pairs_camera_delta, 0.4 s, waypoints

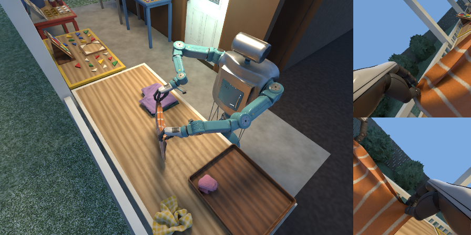R -127 -118 1264, -47 71 53, -77 -3 -64, 1, tips 15 37 124, 22 51 126, 5 55 124. L -77 125 1065, -51 57 65, 86 29 42, 1, tips 19 -38 123, 25 -53 125, 4 -54 124. Base. Camera 1970, 4 -64 -77

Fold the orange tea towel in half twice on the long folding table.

R: position x=-1 y=+0 z=+0 rotation rx=-0.1 ry=-0.1 rz=+0.1 grip=-1 thumb thumb_x=+3 thumb_y=+26 thumb_z=-11 index index_x=-3 index_y=-19 index_z=-9 middle middle_x=+0 middle_y=-7 middle_z=-3 | L: position x=-4 y=+0 z=+0 rotation rx=-0.2 ry=-0.2 rz=+0.3 grip=-1 thumb thumb_x=-1 thumb_y=-23 thumb_z=-10 index index_x=-5 index_y=+16 index_z=-7 middle middle_x=+1 middle_y=+7 middle_z=-3 | base forward=+0 left=+0 turn_left=+0.0
